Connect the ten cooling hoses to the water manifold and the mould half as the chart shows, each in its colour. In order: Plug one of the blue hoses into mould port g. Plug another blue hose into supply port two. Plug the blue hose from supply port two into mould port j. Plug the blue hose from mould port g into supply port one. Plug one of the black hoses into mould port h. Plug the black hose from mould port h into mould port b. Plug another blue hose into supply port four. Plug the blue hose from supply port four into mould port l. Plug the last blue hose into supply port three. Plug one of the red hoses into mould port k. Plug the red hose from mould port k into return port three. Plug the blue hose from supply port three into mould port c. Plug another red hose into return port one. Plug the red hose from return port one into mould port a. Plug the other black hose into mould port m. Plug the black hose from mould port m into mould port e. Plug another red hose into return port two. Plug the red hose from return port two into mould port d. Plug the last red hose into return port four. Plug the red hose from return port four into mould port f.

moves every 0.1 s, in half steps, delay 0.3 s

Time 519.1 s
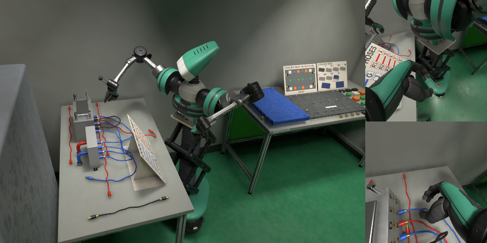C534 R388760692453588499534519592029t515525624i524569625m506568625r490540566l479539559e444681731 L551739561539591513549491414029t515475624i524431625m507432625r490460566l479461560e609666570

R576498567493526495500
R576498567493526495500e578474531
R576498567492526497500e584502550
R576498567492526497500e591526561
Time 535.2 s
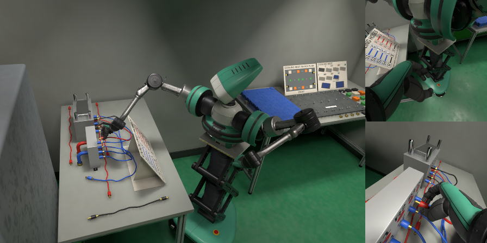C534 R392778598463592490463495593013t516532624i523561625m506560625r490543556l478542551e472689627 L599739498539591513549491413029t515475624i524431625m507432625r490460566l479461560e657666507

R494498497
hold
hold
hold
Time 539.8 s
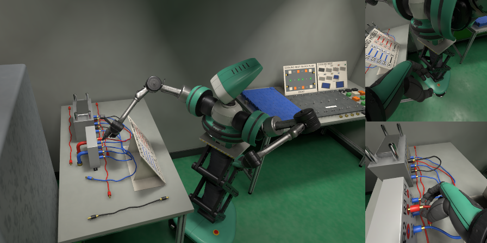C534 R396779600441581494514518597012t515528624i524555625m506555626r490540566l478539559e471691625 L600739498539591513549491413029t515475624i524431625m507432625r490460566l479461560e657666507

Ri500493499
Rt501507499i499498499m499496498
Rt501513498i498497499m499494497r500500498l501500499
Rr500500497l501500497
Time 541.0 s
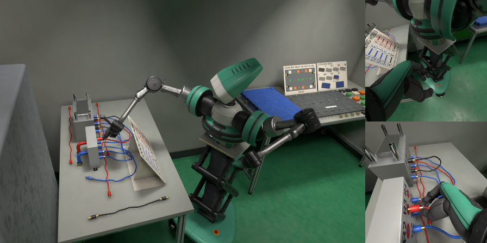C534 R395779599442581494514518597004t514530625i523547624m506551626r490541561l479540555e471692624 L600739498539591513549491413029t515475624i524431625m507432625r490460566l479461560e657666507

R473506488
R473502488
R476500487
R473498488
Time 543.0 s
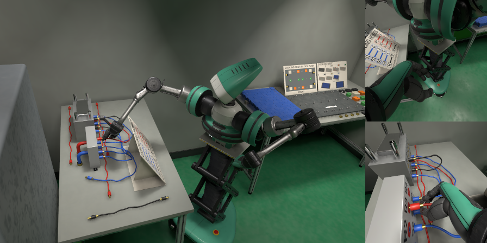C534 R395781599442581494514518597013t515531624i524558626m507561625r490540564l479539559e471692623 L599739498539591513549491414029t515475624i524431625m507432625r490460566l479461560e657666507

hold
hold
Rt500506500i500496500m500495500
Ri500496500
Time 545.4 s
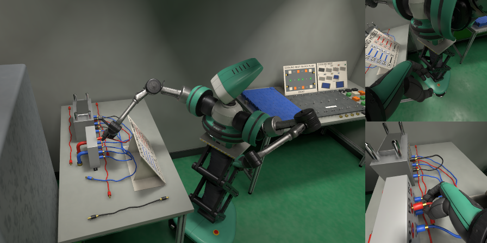C534 R393781598442581494515518597000t510539623i523554626m506549625r490541558l478541553e471694621 L600739498539591513549491413029t515475624i524431625m507432625r490460566l479461560e657666507

R488488500i498491497r500501499
R490494503
Rt507511497
R490496499
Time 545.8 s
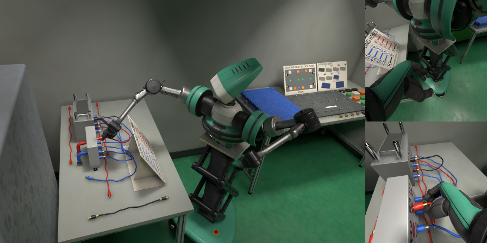C534 R392780599442581494515518597000t509540623i524555626m505550625r490542556l478542551e471694621 L600739498539591513549491413029t515475624i524431625m507432625r490460566l479461560e657666507

R490496497
hold
R490494497
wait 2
R506496499t508509497i499492497m500495497l500500501
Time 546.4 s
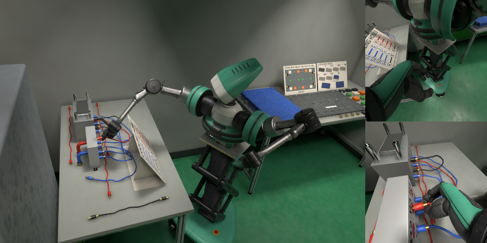C534 R392780599442581494515518597000t508540623i524554626m505550625r490543556l478542551e471694621 L600739498539591513549491413029t515475624i524431625m507432625r490460566l479461560e657666507

R520496503t507502499i500499498m501502499r500500503l500500503
R520498503t505494501i500506500m501511501r500497506l501498506
Rt503492501i500509500m501514501r500498505l501498507
Rt503492501i500509500
Rt502494501i500505500r500500502l500499503
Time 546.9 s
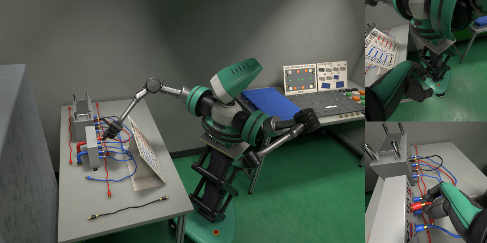C534 R394781599442581494514518597001t513537623i524555625m506553624r490542559l478541554e471692623 L599739498539591513549491413029t515475624i524431625m507432625r490460566l479461560e657666507

Rt501498500i500502500r500500502
Rr500500502
Rt499501500r500500502
Rr500500502
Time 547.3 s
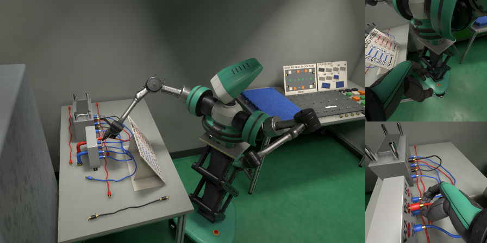C534 R395780599441581494514518597019t516529624i524564625m507563625r490540563l478539559e471692623 L600739498539591513549491413029t515475624i524431625m507432625r490460566l479461560e657666507

Rt500503500i500498500m500497500
Rt500506500i500496500m500495500
Ri500496500m500495500
Rt500505500i500495500m500495500
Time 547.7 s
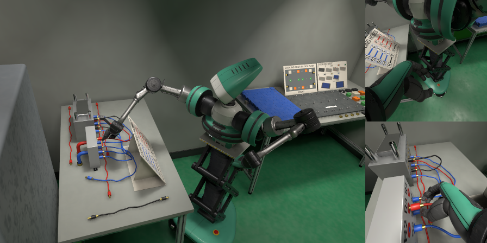C534 R395780599441581494514518597017t515530625i524563625m507563625r490540565l478539559e471692623 L600739498539591513549491413029t515475624i524431625m507432625r490460566l479461560e657666507

Rt500500499i500495500m500495500
Ri500495500m500495500
Ri500495500m500494500
Rt501500500i500494500m500494500
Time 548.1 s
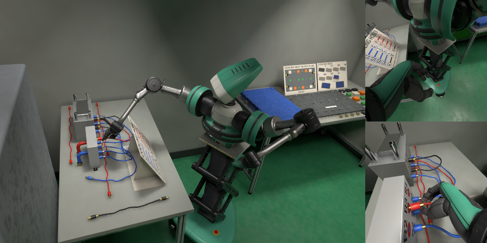C534 R395780599441581494514518597008t514534625i524558625m507557626r490540566l478539559e471692623 L600739498539591513549491413029t515475624i524431625m507432625r490460566l479461560e657666507

Rt501500500i499500499m500494499
Rt501503500i499497499m499498499
Rt501510498i498495498m499496497r500500499l500500499
Rt502515496i499492498m499494497r500500497l501500497
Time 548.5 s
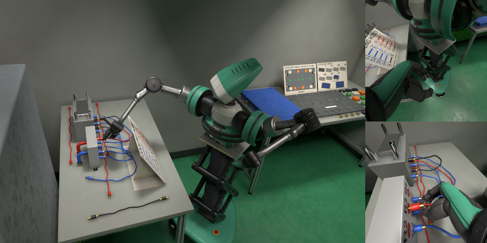C534 R395780599441581494514518597006t514531625i524553625m507550626r490540566l478539559e471692623 L600739498539591513549491413029t515475624i524431625m507432625r490460566l479461560e657666507

Rt502512497i499494498m500495498
Rt502512497i499494498m500495498r500500497l501501497
Ri498494498r500500497l501501497
R494498499t502513497i498493498m499494498
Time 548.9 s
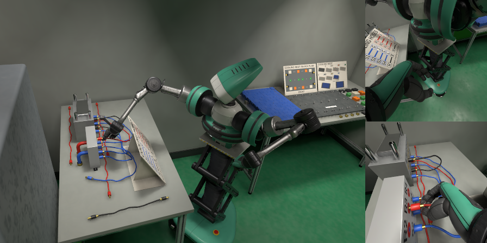C534 R395780599441581494514518597003t514533624i524552626m506550625r490540563l479539557e471692623 L600739498539591513549491413029t515475624i524431625m507432625r490460566l479461560e657666507

R488500496t503513496m499494497r500500497l500500498
R485500492t503514496i498492497m499493497l500500498
R484502488t504514496i497491497m499493497r500501497l500500498
R482500487t504514496l500501498
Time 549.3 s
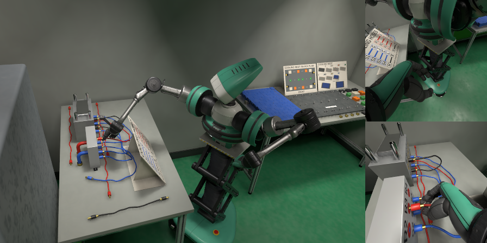C534 R394780599441581494515518597000t512535624i524552626m506548625r490540560l479540554e471692623 L600739498539591513549491413029t515475624i524431625m507432625r490460566l479461560e657666507

R482500487i497490496
R484500488i498488496r499501499
R484498486m500493496l500501499
R485494490
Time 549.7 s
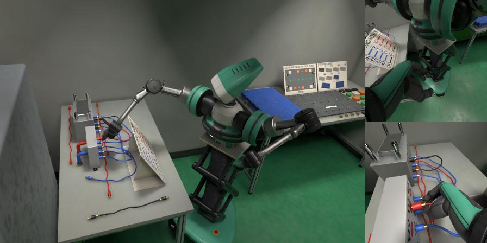C534 R393780598442581495515517597000t511538623i524554627m506548625r491541557l479541552e471694621 L600739498539591513549491413029t515475624i524431625m507432625r490460566l479461560e657666507

R485492494t505512496m499492496r500501499
R482496496
R482498496t505513496
hold
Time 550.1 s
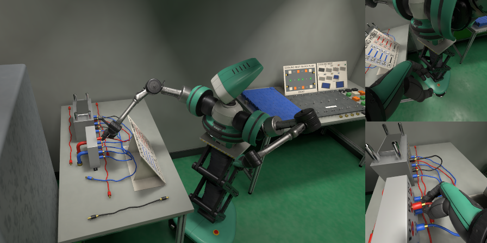C534 R393780598442581495515517597000t511539623i526554627m507548625r490542556l478542551e471694621 L600739498539591513549491413029t515475624i524431625m507432625r490460566l479461560e657666507

R485500490
Rm499492496
hold
hold
R500498498e500496512
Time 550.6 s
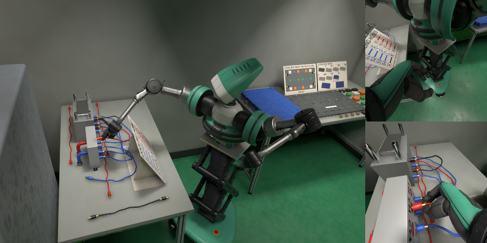C534 R393780598442581495515517597000t511538623i526554627m506548625r490543556l478542551e471694621 L600739498539591513549491413029t515475624i524431625m507432625r490460566l479461560e657666507

R513496506t505508497i497492497m500498497r500499502l500499501e502488527
R513498506t504499500i499501499m501508500r500498506l501499503
R510496503t503494501i499509500m501516501l501498507
Rt503494500i500511499m501516501l500499505
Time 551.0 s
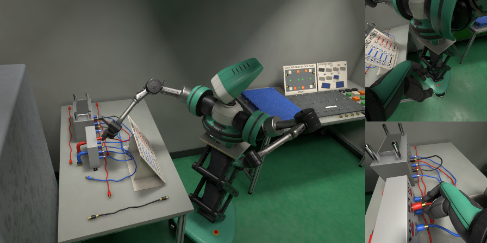C534 R394780598441581494515518597000t512538624i526553627m506548626r490543556l478542551e471693623 L600739498539591513549491414029t515475624i524431625m507432625r490460566l479461560e657666507

Rt503495500i499511498m500509500r500500502l500499503
Ri499505499m500502500r500500502l500500502
Rt500499500r500500502
Rt499500500i500499500r500500502l500500502
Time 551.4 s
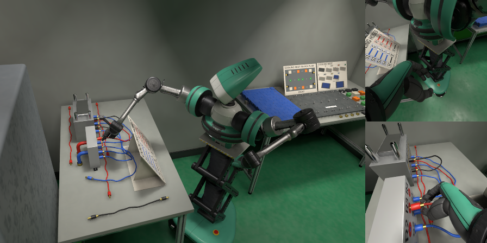C534 R395779599441581494514518597015t515531624i524560626m507563625r490541562l478540557e471692624 L600739498539591513549491414029t515475624i524431625m507432625r490460566l479461560e657666507

Rt499501500r500500502
Rt500505500i500495500m500494500r500500502
hold
Rt500505500i500495500m500494499
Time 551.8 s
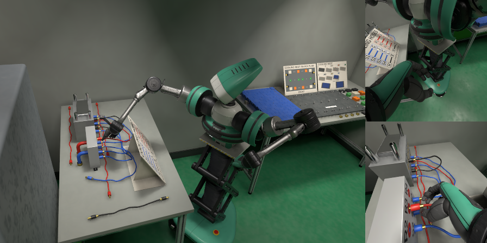C534 R395780599441581494514518597019t515530624i524563625m506563626r490541564l478539559e471692624 L599739498539591513549491413029t515475624i524431625m507432625r490460566l479461560e657666507

Rt500499500i500495500m500494500
Rt500499500i500495500m500494500
Ri500495500m500494500
Ri500495500m500493499
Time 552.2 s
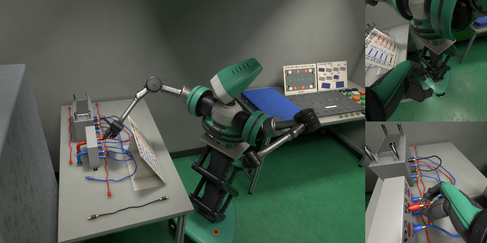C534 R395780599441581494514518597010t515533625i524558625m507558626r490540566l478539559e471692624 L600739498539591513549491413029t515475624i524431625m507432625r490460566l479461560e657666507

Ri500495500m500492499
Ri500494499
Rt501507499i499497499m499496498
Rt501514497i498495498m498493496r500500498l501500499
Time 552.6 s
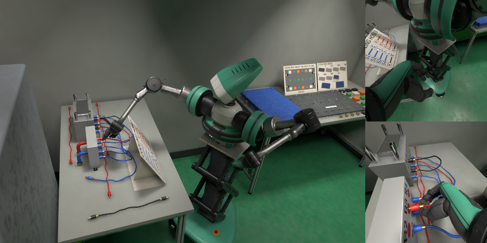C534 R395780599441581494514518597007t514530625i524553626m507552627r490540566l478539559e471692624 L600739498539591513549491413029t515475624i524431625m507432625r490460566l479461560e657666507

Rt502519495i498494497m498491495r500500497l501500497
Rt503520494i498493497m499490495
Rr500500497l501500497
R496500497t503520494r500500497
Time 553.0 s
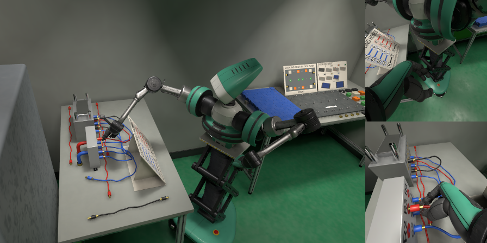C534 R395779599441581494514518597004t514530625i523549625m506550626r490540564l479539558e471692624 L600739498539591513549491413029t515475624i524431625m507432625r490460566l479461560e657666507

R490500497l500500498
R485500492r500500497l500500498
R482502487
R478504485r500501497l500501498
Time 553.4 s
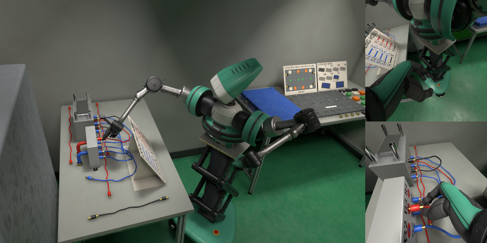C534 R395779599441581494515518597003t513530625i523549625m507549626r490540561l479539555e471692624 L600739498539591513549491413029t515475624i524431625m507432625r490460566l479461560e657666507

R474506486
R472506484
R474504482i498493497r499501498l500501499
R476500485
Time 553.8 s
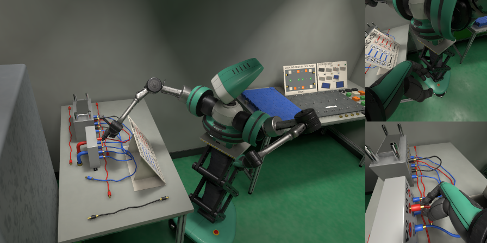C534 R394779598442581494515517597002t511532624i523549625m507549626r490541558l479540553e471694622 L601739498539591513549491413029t515475624i524431625m507432625r490460566l479461560e657666507

R473498488
R473500492r500502499l500501499
R475504492
R481508493
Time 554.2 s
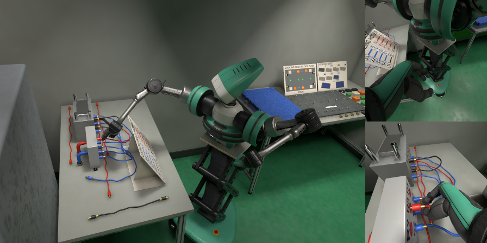C534 R394779598442581495515517597001t511533624i523549625m507550626r490542556l478541552e471694621 L601739498539591513549491413029t515475624i524431625m507432625r490460566l479461560e657666507

R484504488
hold
hold
R493504493
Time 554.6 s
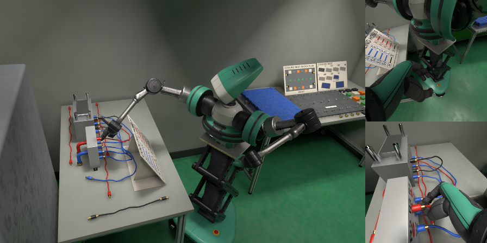C534 R393779598442581494515517597001t510533624i523549625m507550626r490543556l478542551e471694621 L601739498539591513549491414029t515475624i524431625m507432625r490460566l479461560e657666507

R502504498
R508504501
R510502503
R508502503
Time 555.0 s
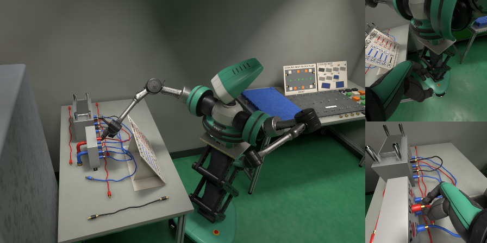C534 R393779598441581494515518597001t511533624i523549625m507550626r490543556l478542551e471693622 L600739498539591513549491414029t515475624i524431625m507432625r490460566l479461560e657666507

hold
hold
hold
hold
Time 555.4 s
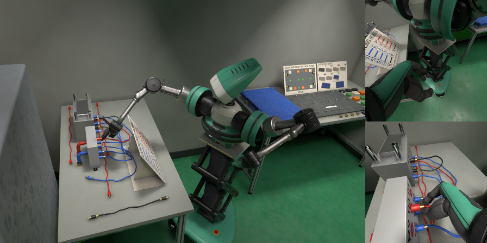C534 R393779598441581493514518597002t511532625i523549625m508550627r490543556l478542551e471692623 L599739498539591513549491414029t515475624i524431625m507432625r490460566l479461560e657666507

Rt505513497i499499500m498497497r500499502l500499501
Rt504502499i501511502m499509499r500498505l501498505
Rt504494500i501518501m499518499r500496507l501497506
Rt503493500i501513499m500517499r500498507l501498507
Rt501492500i500513498
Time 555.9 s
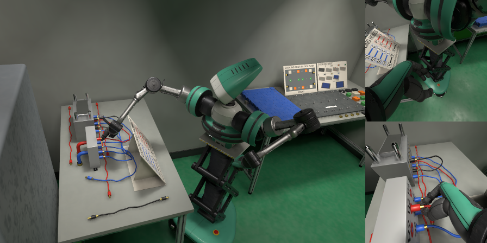C534 R394780598441581493514518597005t513532625i524552626m506553627r490542558l478541552e471692623 L599739498539591513549491413029t515475624i524431625m507432625r490460566l479461560e657666507

Rt500497500i500507499m500503500r500501503l500500502
Rr500500502l500500501
R502494500
R512462504i500499500
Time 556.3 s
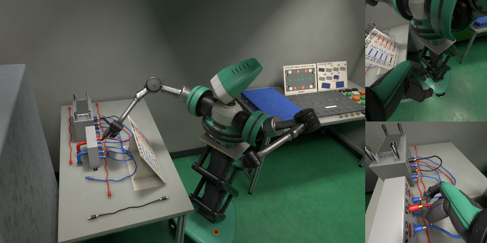C534 R394780599441581494514518597029t515524625i524569625m506569626r490540565l479539559e471692624 L600739498539591513549491413029t515475624i524431625m507432625r490460566l479461560e657666507

R519426507
R515406506
R508410503
R502442500
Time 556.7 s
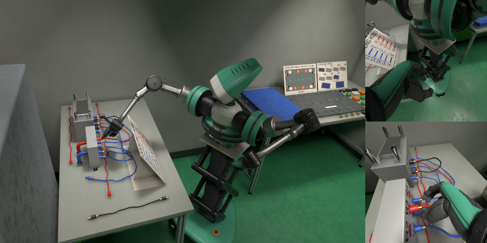C534 R396772600441581494514518597028t515525625i524568626m506568626r490540566l478539560e473688627 L599739498539591513549491413029t515475624i524431625m507432625r490460566l479461560e657666507

R500478500
hold
hold
R500500500 B500500501
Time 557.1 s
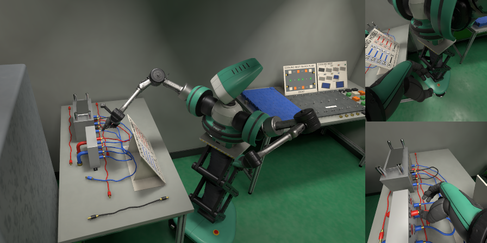C534 R397760600441581494514518597028t515525625i524568625m506568626r490540566l478539560e475682631 L600739498539591513549491413029t515475624i524431625m507432625r490460566l479461560e657666507

B502503510
B505508527
B508513545
B510516557
